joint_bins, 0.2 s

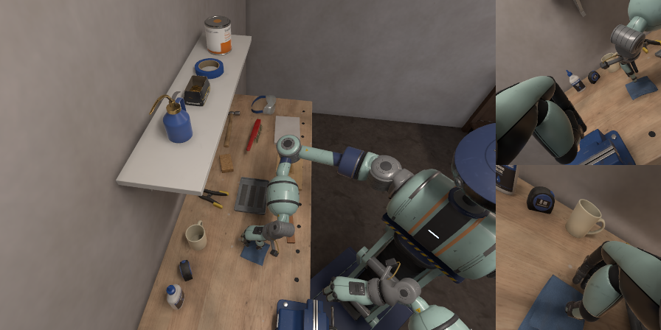R joints 74 68 -95 117 40 -89 115, 487 -398 68, 1 0 -100, 53 -85 0, 29, tips 15 25 124, 21 68 125, 4 68 125, -12 69 122. L joints 89 27 -84 128 49 -68 63, 435 -71 257, 15 -16 -97, -68 69 -22, 0, tips 21 -44 80, 18 -46 124, 6 -43 75, -10 -40 66. Torso joints 491. Camera 784 -28 1144, -38 -52 -76, -81 59 0

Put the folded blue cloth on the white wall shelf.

118 126 125 119 120 138 131 76 128 128 128 128 128 128 128 128 128 128 128 128 128 128 128 128 128 128 128 0 128 128 128 128 128 128 128 128 128 128 128 128 128
